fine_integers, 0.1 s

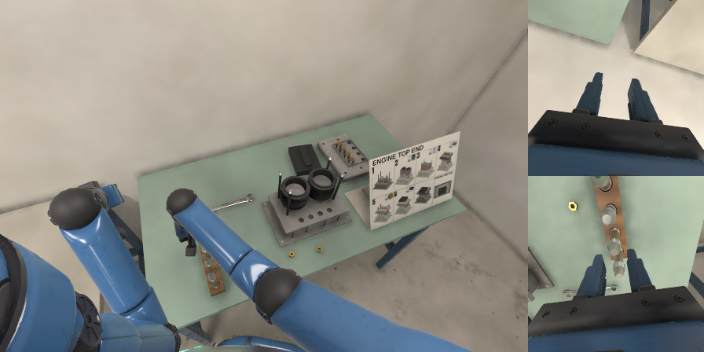R 397 267 168, 0 0 -100, -51 86 0, 34. L 392 479 368, 51 43 -74, -64 77 0, 40. Base. Camera 104 12 924, 61 10 -79, 17 -99 0
39735,26678,16812,8247,-30288,49,3373,39205,47930,36750,-8336,22867,3185,3977,0,0,0

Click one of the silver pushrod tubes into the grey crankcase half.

39606,26368,14681,8276,-30244,88,3365,39224,47948,36738,-8337,22869,3184,3977,-2,-10,0
